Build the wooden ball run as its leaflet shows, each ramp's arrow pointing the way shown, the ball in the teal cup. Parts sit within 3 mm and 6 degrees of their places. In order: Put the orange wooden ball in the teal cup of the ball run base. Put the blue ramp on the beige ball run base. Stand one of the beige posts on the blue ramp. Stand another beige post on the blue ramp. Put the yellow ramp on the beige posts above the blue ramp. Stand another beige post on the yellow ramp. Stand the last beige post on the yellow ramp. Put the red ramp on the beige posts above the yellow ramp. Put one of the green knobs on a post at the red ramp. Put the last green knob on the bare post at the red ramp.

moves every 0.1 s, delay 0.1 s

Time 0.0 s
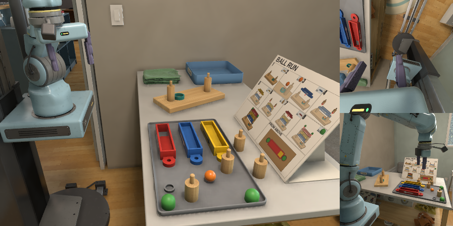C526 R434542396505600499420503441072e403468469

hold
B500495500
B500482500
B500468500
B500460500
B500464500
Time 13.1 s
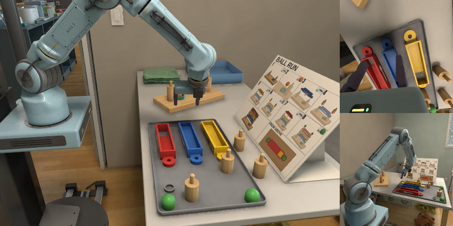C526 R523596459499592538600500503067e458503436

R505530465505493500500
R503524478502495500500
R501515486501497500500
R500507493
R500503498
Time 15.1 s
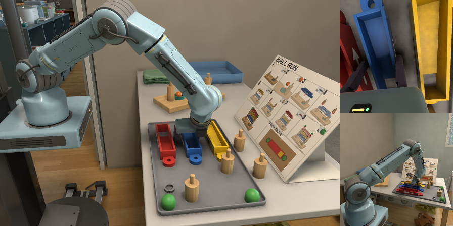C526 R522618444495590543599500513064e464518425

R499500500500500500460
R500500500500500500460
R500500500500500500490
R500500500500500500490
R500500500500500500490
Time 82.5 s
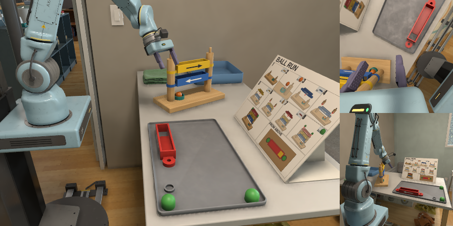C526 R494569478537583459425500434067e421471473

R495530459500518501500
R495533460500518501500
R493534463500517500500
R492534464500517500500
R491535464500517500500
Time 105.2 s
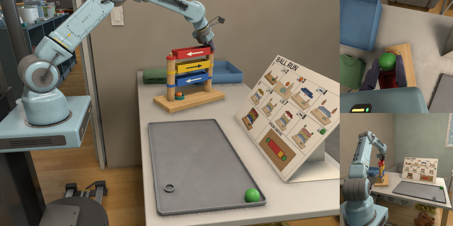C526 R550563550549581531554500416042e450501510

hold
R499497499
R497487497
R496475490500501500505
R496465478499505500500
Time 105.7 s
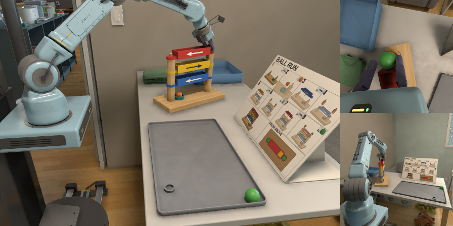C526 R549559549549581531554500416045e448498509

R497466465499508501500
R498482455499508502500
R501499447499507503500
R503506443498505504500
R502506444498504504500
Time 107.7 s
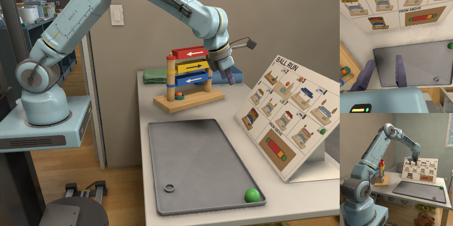C526 R548569437544590508518499402050e457494462

R502526451501505497500
R503527449500505497500
R503526451500505496500
R502526450500505496500
R502526450500504496500
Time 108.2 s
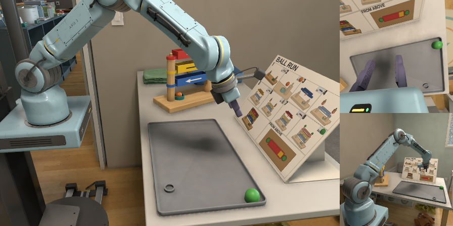C526 R549584410549587504509500400050e463504445

R501524450500504496500
R499524449500505496500
R499523449500505496500
R501525450500505497500
R501528455500505497500
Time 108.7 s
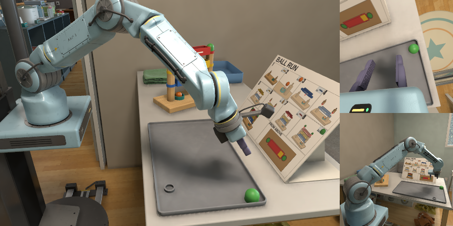C526 R550597382555583500500500400050e466519426

R501528465500505498500
R500523476500504499500
R501514488
R500506495499501499500
hold
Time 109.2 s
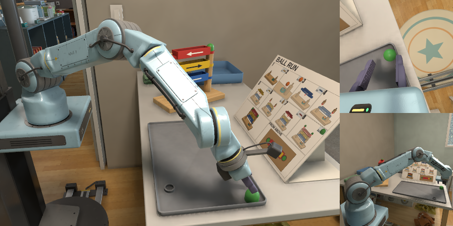C526 R550609368557582496494500400050e467530418

R500500501500500500500
hold
hold
R505509501
R509518501
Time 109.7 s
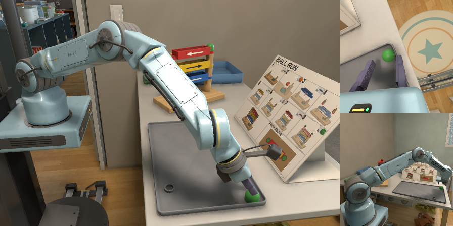C526 R551610368557582496493500400050e467531418

R508520502
R504514503
R501507508
R501505513
R501501515
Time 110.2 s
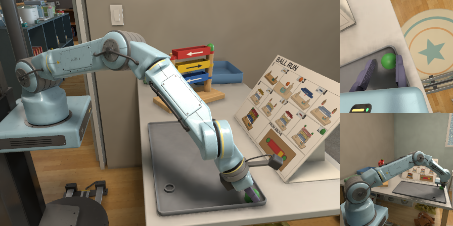C526 R553617371557582496493500400050e470535419

R502501513500500500492
R502503508
R501506503
R500506499
R500504499
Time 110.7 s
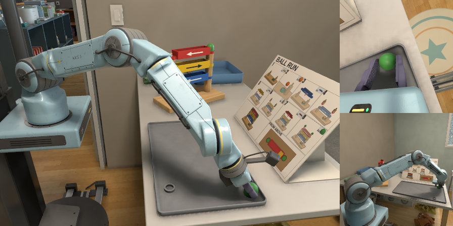C526 R554619375557582496493500400042e470535421

hold
hold
R500500500500500500460
R500500500500500500460
R500500500500500500460e498499497
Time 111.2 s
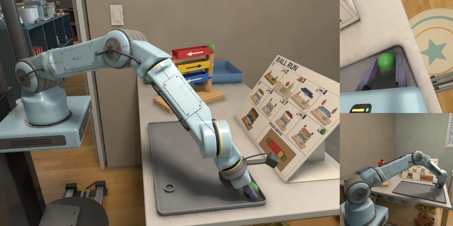C526 R554619375557582496493500400035e470535421

hold
R500500500
hold
hold
hold
R499487502
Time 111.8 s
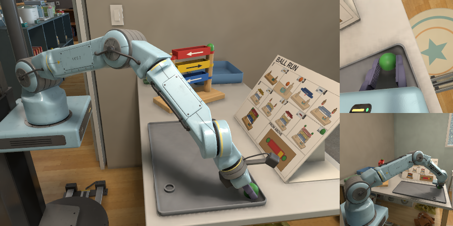C526 R554619375557582496493500400034e470535420

R497474507500498500500
R493466520500494500500
R488466533500491502500
R485466542500492503500
R484468545500494504500
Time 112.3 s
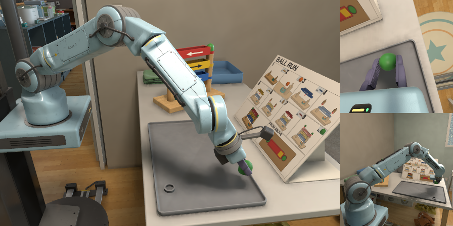C526 R550605385556583501503499400034e466521424

R484471544500495504500
R483472544500496504500
R483474543500496505500
R483474544500496505500
R484473545500496504500
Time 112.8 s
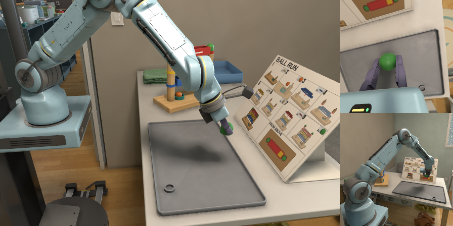C526 R541589409550586505511499401034e459501441

R485470546500495504500
R486471546500495504500
R485472546499496504500
R485472546499496503500
R485473546500495502500
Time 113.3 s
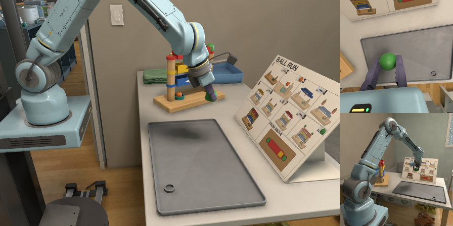C526 R532572436544590508521499402034e446484462

R484476546500495501500e473481519
R482477549500494500500
R482480550500494499500
R484482550501494499500
R485484549501495499500
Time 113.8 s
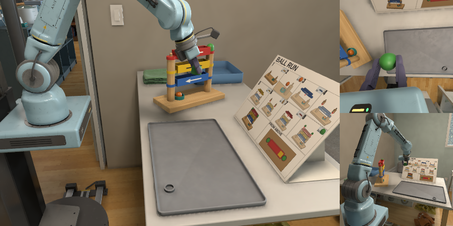C526 R522560463543589513531499405034e431475472

R486486550501495498500
R484486553501494497500
R481486552502494496500
R480487551502494496500
R481488551502493496500
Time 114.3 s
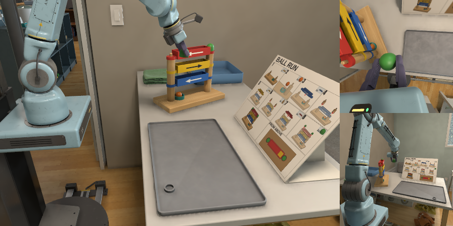C526 R513553490547586520541499409034e417470478

R484491550502493496500
R485493550502494496500
R486501548502494497500
R486509542502494498500
R491513528501495499500
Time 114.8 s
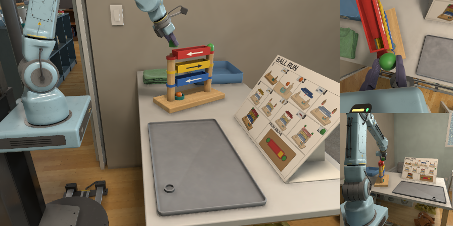C526 R505552516549582529551500414034e412469482

R495511515501497499500
R498507506
R499503501500499500500
hold
hold
